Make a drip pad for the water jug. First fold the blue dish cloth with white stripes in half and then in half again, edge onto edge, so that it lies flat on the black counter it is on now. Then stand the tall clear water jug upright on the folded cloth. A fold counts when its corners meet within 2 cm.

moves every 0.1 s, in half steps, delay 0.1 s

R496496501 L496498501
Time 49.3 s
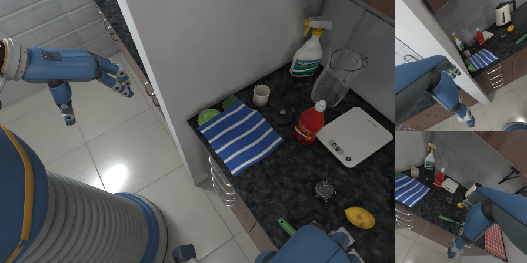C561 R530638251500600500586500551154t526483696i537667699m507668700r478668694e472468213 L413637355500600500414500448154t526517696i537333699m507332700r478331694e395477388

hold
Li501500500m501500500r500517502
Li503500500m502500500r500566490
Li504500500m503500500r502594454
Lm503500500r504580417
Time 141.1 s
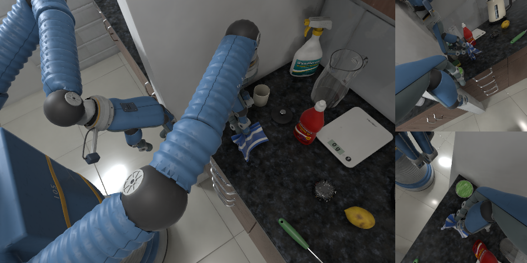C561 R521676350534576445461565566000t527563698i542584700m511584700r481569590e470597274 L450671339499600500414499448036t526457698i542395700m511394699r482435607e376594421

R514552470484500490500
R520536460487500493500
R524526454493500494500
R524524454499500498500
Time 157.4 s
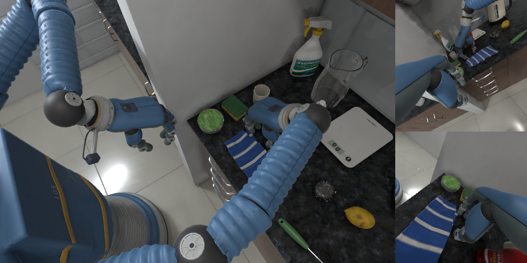C561 R540704357508600501448503586057t526533698i542615700m511616699r481565606e486625253 L450671339499600500414499448036t526457698i542395700m511394699r482435607e376594421

R485460476500500500500t501514498i499492499m500494499r500500497
R477462451499500504500t502523495i499487497m499491497r500500495
R469474426499500506500t500498500i500499500m500499500r500500501
R467484411500500508500
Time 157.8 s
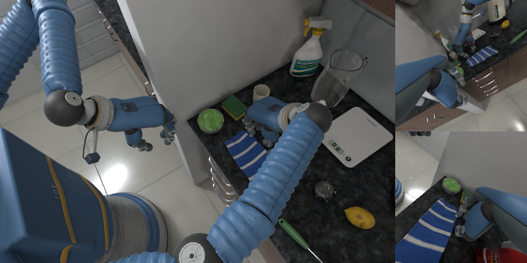C561 R538699353507600501448503586029t528552695i541606698m511608698r481565603e487622248 L450671339499600499414499448036t526457698i542395700m511394699r482435607e376594421

R465492402500500510500
R464498404499500512500
R470508424
R479516451
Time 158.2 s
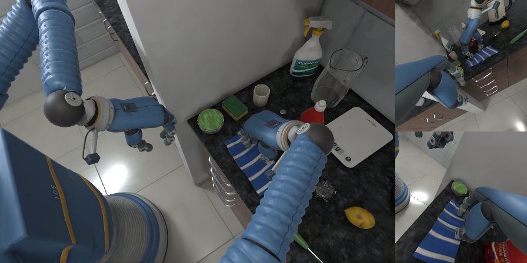C561 R533699338504600501449501586048t526538697i542612700m511612699r481565606e488618231 L450671339499600500414499448036t526457698i542395700m511394699r482435607e376594421

R487524476499500506500e507534498
R492528490e505532512
R495520497e506530518
Re503518519
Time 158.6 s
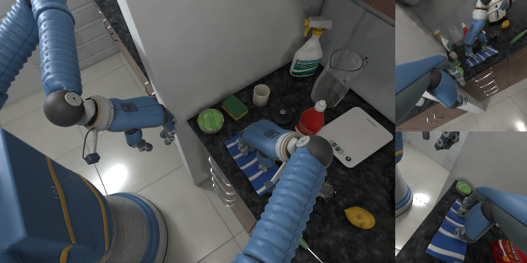C561 R531703334501600501449500586048t526538697i542612700m511612699r481565607e489620224 L450671339499600500414499448036t526457698i542395700m511394699r482435607e376594421

R496500499
hold
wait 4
R495494503
hold
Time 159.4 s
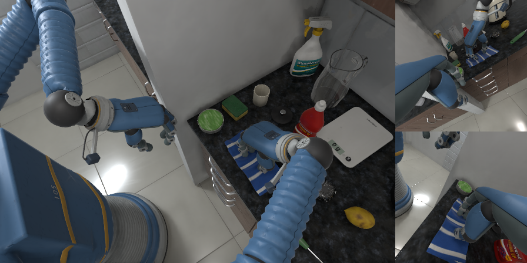C561 R531704334500600500449500586048t526538697i542612700m511612699r481565607e489621224 L450671339499600500414499448036t526457698i542395700m511394699r482435607e376594421

hold
R498496501
hold
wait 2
R496498501
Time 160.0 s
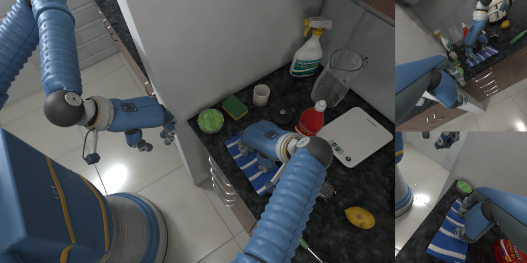C561 R531704334500600500449500586048t526538697i542612700m511612699r481565607e489621225 L450671339499600500414499448036t526457698i542395700m511394699r482435607e376594421

R496500501
R496504501
R496506499
R496508499
R498508500
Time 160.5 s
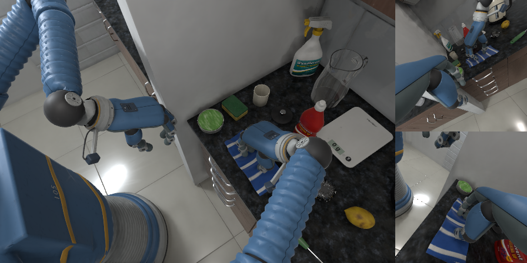C561 R531704334500600500449500586048t526538697i542612700m511612699r481565607e489622225 L450671339499600500414499448036t526457698i542395700m511394699r482435607e376594421

hold
R498508500
Rt500500501
hold
Rt500501500i500499500m500499500
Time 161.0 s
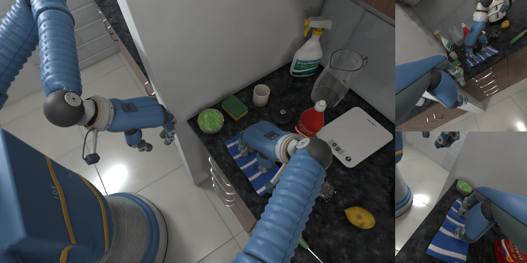C561 R531705334500600501449499586048t526537698i542611700m511612699r481565607e489622225 L450671339499600500414499448036t526457698i542395700m511394699r482435607e376594421

Rt500505499i500497500m500497500r500500496
Rt501509498i500495499m500495499r500500495
R497506497t501518496i499490498m499491498
R497504497t502527493i498486497m499487496r500500495
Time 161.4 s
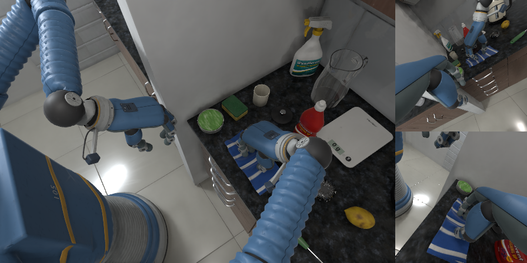C561 R531705334500600501449500586042t527542697i542609699m511609699r481565603e489622225 L450671339499600500414499448036t526457698i542395700m511394699r482435607e376595421

Rt502526493i498486497m499487496r500501495
Rt502518495i499489498m500490497
Rt501510498i500492499m500493499r500501496
R498500500t500507498i500493499m500494499r500501496
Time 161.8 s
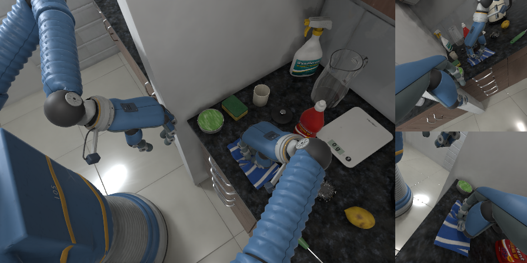C561 R531705334500600501449499586000t529569690i540594696m510595695r481566597e489622225 L450671339499600500414499448036t526457698i542395700m511394699r482435607e376594421

Rt500507499i500492499m500495500r500501496
R496504499t500503500i500493499r500501496
R497504497t500499502i500496500m500500502r500501496
Rt499495502i500497500m500501502r500502497
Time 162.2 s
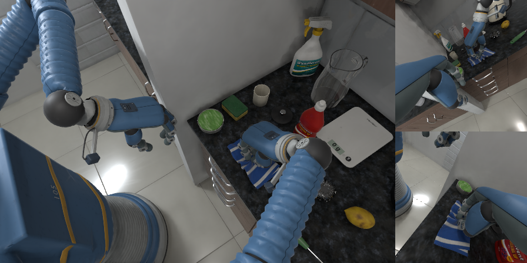C561 R531705334500600501449499586000t528570692i541592697m510590695r481567593e489622225 L450671339499600500414499448036t526457698i542395700m511394699r482435607e376594421

Rt499493503i500500501m500503503
Rt499492503
Rt499493503i500502502m501502502
Rt500495502r500499502
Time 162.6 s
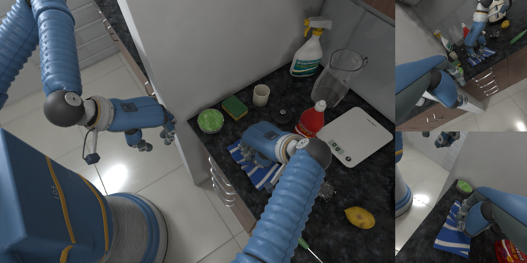C561 R531705334500600501449499586002t527563695i541590698m510592698r481569590e489622225 L450671339499600500414499448036t526457698i542395700m511394699r482435607e376594421

Rr500498504
Ri501502501r500498506
Rt500497501r500498506
Rr500499505
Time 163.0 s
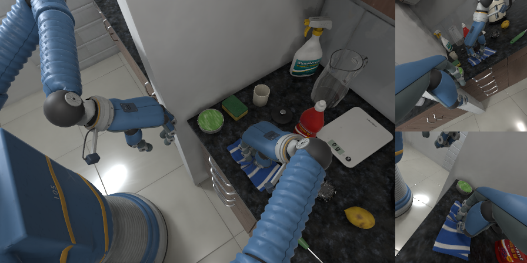C561 R531705334500600501449499586006t527559697i541590699m511593699r481567594e489622225 L450671339499600500414499448036t526457698i542395700m511394699r482435607e376594421

Rt500493501i501507501m500505501r500499505
Rt500484501i501516501m500514501r500499507
Rt500479501i500519501m500519501r500499508
Rt500480501i500520501m500517500
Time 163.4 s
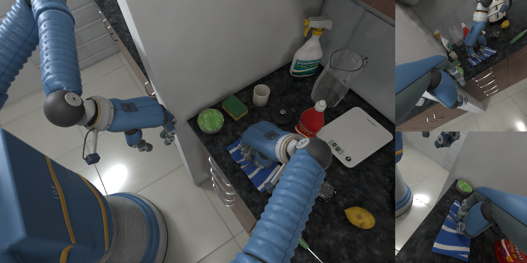C561 R531705334500600501449499586015t527555697i541594699m511597699r481565601e489622225 L450671339499600500414499448036t526457698i542395700m511394699r482435607e376595421

Rt500485501i500517501m500513500
Rt500489501i500513501m500508500
Ri501510500
Rt500493500
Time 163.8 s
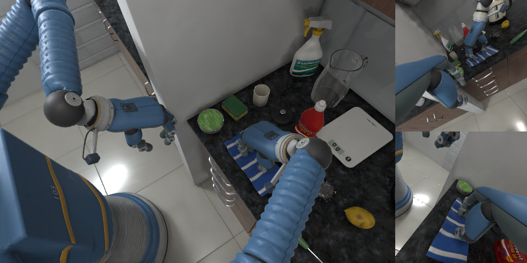C561 R531705334500600501449500586051t526537698i541613699m511616699r481565606e489622225 L450671339499600500414499448036t526457698i542395700m511394699r482435607e376595421

Rt500498500m500503500
Rt501508499i500497500m500498499r500500498
Rt501519497i499491499m499492498r500500495
Rt502529494i499485499m499486497
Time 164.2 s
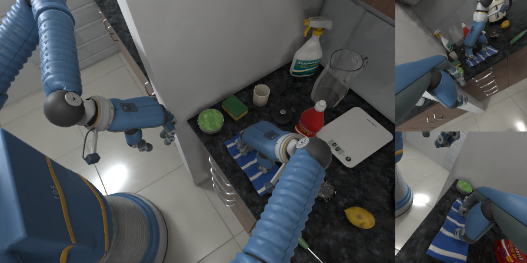C561 R531705334501600501449500586053t526538697i542616699m511617699r481565606e489622225 L450671339499600500414499448036t526457698i542395700m511394699r482435607e376595421

Rt502526493i499486498m499487497r500500495
Rt501513497m500493499r500500495
Rt500500501i500497500
Rt499490504i501502502m501502502r500501496
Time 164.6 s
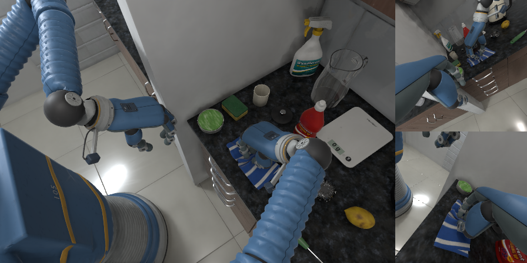C561 R531705334500600501449499586009t529567691i540601697m510602696r481565599e489622225 L450671339499600500414499448036t526457698i542395700m511394699r482435607e376594421

Rt499489504i501503502m500503502r500501496
Rt499490504m500502502r500501496
Rt499493503r500501496
Rt499495502i501504502m500501501r500502497
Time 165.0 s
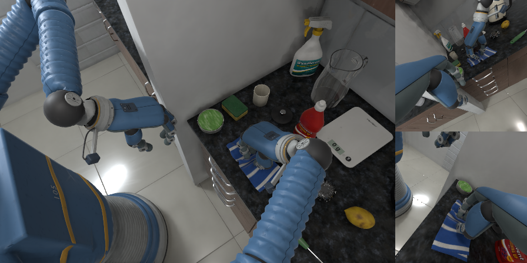C561 R531705334500600501449499586020t527556695i541601698m511605698r481566594e489622225 L450671339499600500414499448036t526457698i542395700m511394699r482435607e376594421

Rr500501500
Rt500495501r500500503
Rr500499505
Rr500499506
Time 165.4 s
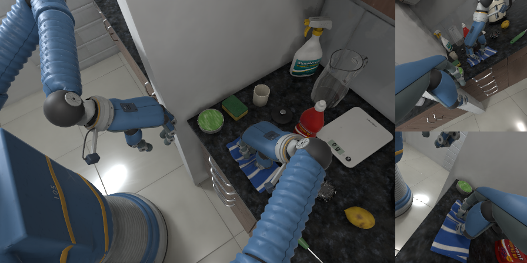C561 R531705334500600501449499586024t527554697i541602699m511605699r481567593e489622225 L450671339499600500414499448036t526457698i542395700m511394699r482435607e376594421

R496496501500500500500t500497501r500499505
R498486500t500497501m500500501r500499504
R499474498498500500500t500495501r500499505
R502458492t500494501r500499506
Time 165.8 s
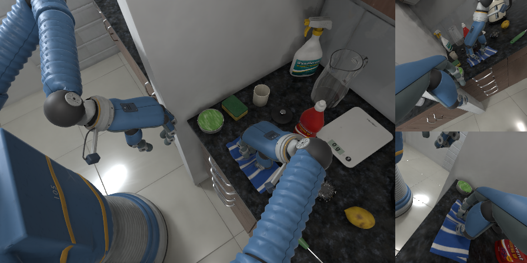C561 R531705334500600501449499586028t527551697i542603699m511606699r481566600e489622225 L450671339499600500414499448036t526457698i542395700m511394699r482435607e376595421

R506446485i500501500r500499506
R520454460499500498500
R537470433497500497500
R553488412495500497500t500499500
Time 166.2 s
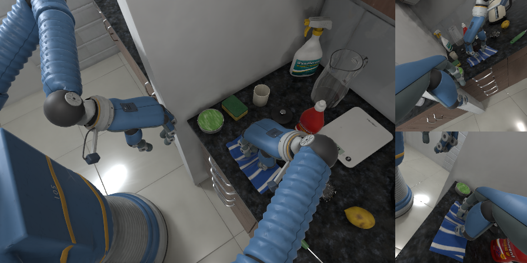C561 R532698332501600500449500586034t526546698i542605699m511605700r481564606e489618224 L450671339499600500414499448036t526457698i542395700m511394699r482435607e376594421

R557498405494500499500
R547512421494500499500e503522495
R530524446e504528501
R513536472e505530512
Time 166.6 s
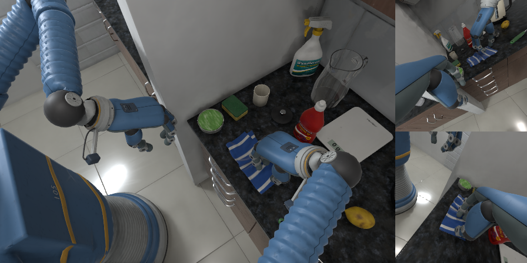C561 R541697318502600498449502586035t526545698i542605699m511605700r481564607e488618218 L450671339499600500414499448036t526457698i542395700m511394699r482435607e376594421

R500542490e506530518
R497532497
hold
hold
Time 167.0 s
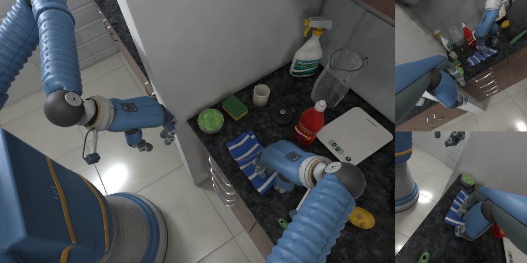C561 R543704314502600497449504586035t526545698i542605699m511605700r481564607e489622217 L450671339499600500414499448036t526457698i542395700m511394699r482435607e376595422

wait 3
Ri500500501
hold
hold
Ri500501500
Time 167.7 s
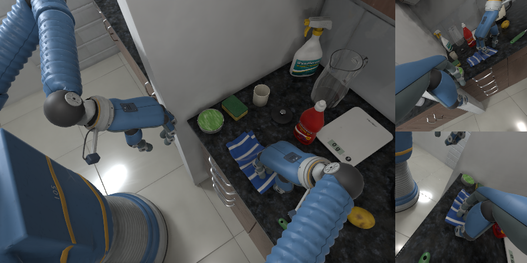C561 R543704314502600497449504586034t526545698i542604700m511605700r481564607e489622217 L450671339499600500414499448036t526457698i542395700m511394699r482435607e376595421

R498502500
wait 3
R500500492
R506500483
R513500474499500498500
R516500469
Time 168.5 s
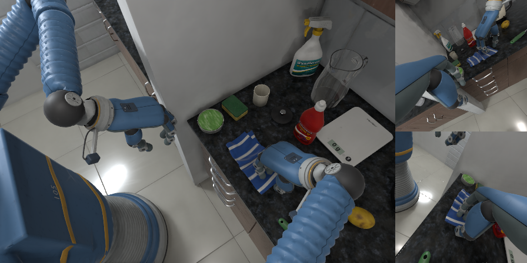C561 R543704314502600497449503586035t526545698i542605700m511605700r481564607e489622217 L450671339499600500414499448036t526457698i542395700m511394699r482435607e376595421

R514500468
R514498468
R514498468
R516498469
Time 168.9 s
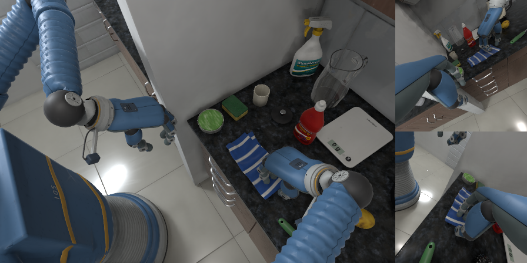C561 R546704309502600497449504586035t526545698i542605700m511605700r481564607e489622215 L450671339499600500414499448036t526457698i542395700m511394699r482435607e376595421

R510498476
hold
hold
hold
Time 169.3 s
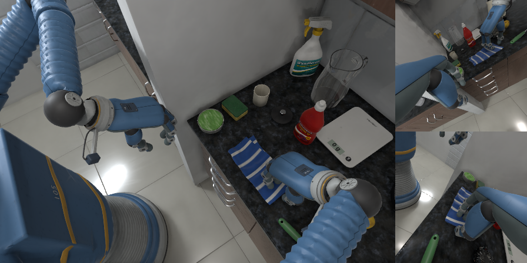C561 R549704305502600497449504586035t526545698i542605700m511605700r481564607e489622214 L450671339499600500414499448036t526457698i542395700m511394699r482435607e376595421

hold
R496482501
R495468505
R483462525500500500500
R469464550502498500500
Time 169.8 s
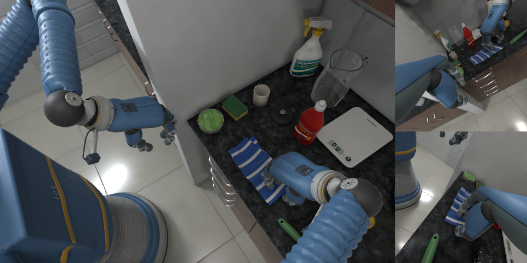C561 R549703305503600497449504586035t526545698i542605700m511605700r481564607e489622214 L450671339499600500414499448036t526457698i542395700m511394699r482435607e376595421

R453476573504496501500
R446486585503496503500
R441494586503496503500
R442500582e503512546
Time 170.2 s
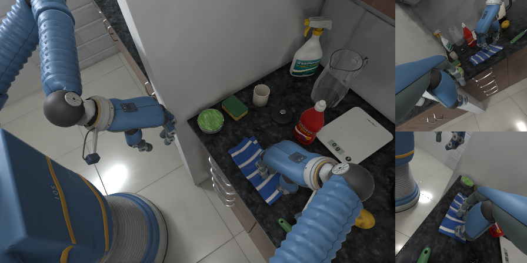C561 R543699314502600498448503585035t526545698i542606700m511605700r481564607e488619218 L450671339499600500414499448036t526457698i542395700m511394699r482435607e376594421

R453510563504498501500
R471520540
R485526519
R494528507
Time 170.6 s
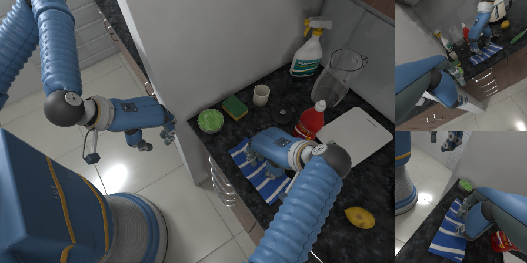C561 R536700325501600499446502584035t526545698i542606700m511605700r481564607e489619222 L450671339499600500414499448036t526457698i542395700m511394699r482435607e376594421

R497520503
hold
hold
hold
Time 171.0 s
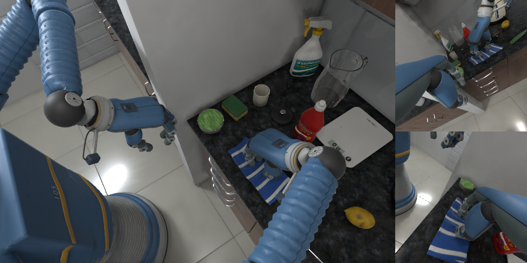C561 R536704326501600500446501584035t526545698i542605700m511605700r481564607e489621223 L450671339499600500414499448036t526457698i542395700m511394699r482435607e376594421

R496498499
hold
hold
R496498499500500500500
hold
R496500499
R496502499
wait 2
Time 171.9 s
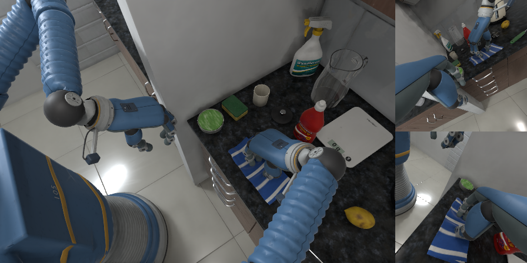C561 R536704326500600500446500584035t526545698i542605700m511605700r481564607e489622222 L450671339499600500414499448036t526457698i542395700m511394699r482435607e376594421

Rt500505500i500495500m500495500
hold
R496502499500500500500t500505500i500495500m500495500
Rt500505500i500495500m500495500
Rt500505500i500495500m500495500
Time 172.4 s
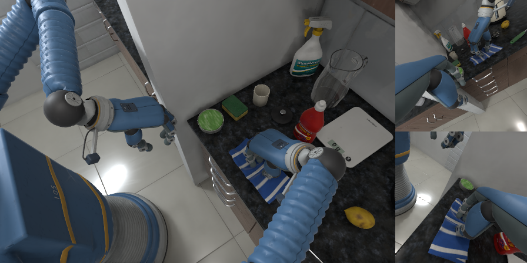C561 R536704326500600500446500584025t526549698i542600700m511600700r481564607e489622222 L450671339499600500414499448036t526457698i542395700m511394699r482435607e376595421

R498504500t500505500i500495500m500495500
Rt500505500i500494500m500495500
R498502501t500505500i500495500m500495500
R496502501t500505500i500494500m500495500
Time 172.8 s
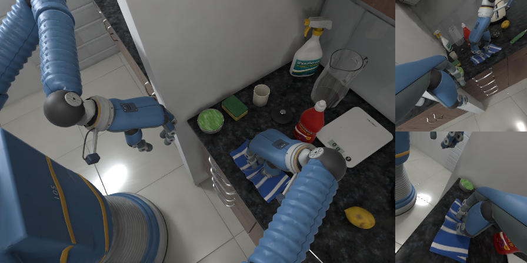C561 R536704326500600500447500585013t526555698i542593700m511594700r481564607e489622222 L450671339499600500414499448036t526457698i542395700m511394699r482435607e376595421

Rt500505500i500494500m500495500
Rt500505500i500494500m500495500
Rt500505500i500494500m500495500
Rt500506500i500494500m500495500
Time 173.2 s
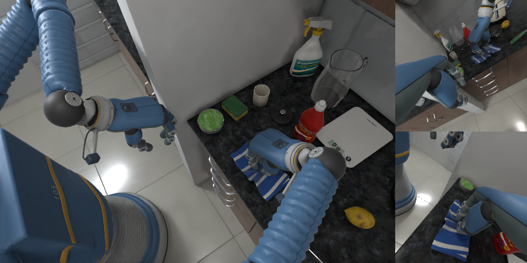C561 R536704327500600500446500584001t526560698i542586700m511588700r481564607e489622223 L450671339499600500414499448036t526457698i542395700m511394699r482435607e376595421

Rt500506500i500494500m500494500
Rt500507499m500494499
Rt501508497i499495498m500497498r500500499
Rt502521493i497490496m499491495r500501496
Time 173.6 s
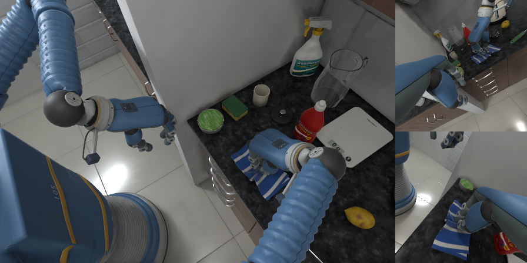C561 R536704326500600500446500584000t526563699i542582701m511582700r481564607e489622223 L450671339499600500414499448036t526457698i542395700m511394699r482435607e376595421

Rt504533487i496485493m499486492r500500495
Rt504536485i495482492m499485492r500500495
Ri495483493r500500495
Rr500500495
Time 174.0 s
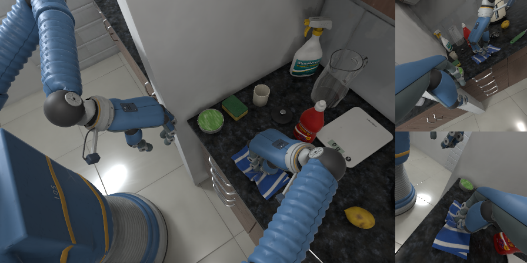C561 R536704326500600500446500584000t527565698i543581700m512581699r481565601e489622222 L450671339499600500414499448036t526457698i542395700m511394699r482435607e376595421

Rt503535486r500501495
R496494499r500501496
R496492499r500501496
R496484499r500501496
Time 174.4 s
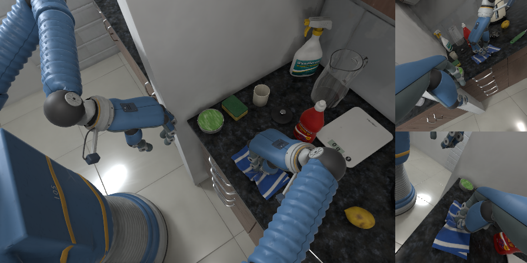C561 R536704326500600500446500584000t527566698i542581700m513581699r481566595e489622222 L450671339499600500414499448036t526457698i542395700m511394699r482435607e376595421

R496472499r500501496
R496454501r500502497
R494440507r500502498
R493426513r500502499
